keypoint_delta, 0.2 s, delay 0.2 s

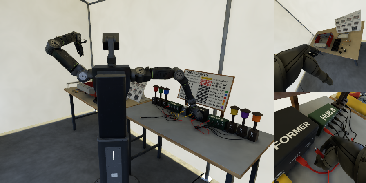R 545 711 1538, -2 91 42, 71 30 -63, 4, tips 15 27 91, 15 48 92, 5 38 55, -9 36 49, -18 35 44. L -529 163 1767, 0 100 0, 8 0 -100, 81, tips 13 10 103, 18 -89 104, 3 -90 105, -11 -90 102, -24 -88 86. Base. Camera 1570, 0 28 96, 100 0 0

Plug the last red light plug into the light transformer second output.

R500500500503501497497499503t500505498i500497498m500500500r500500500l500500500 L500500500500500500500500500 B500500500
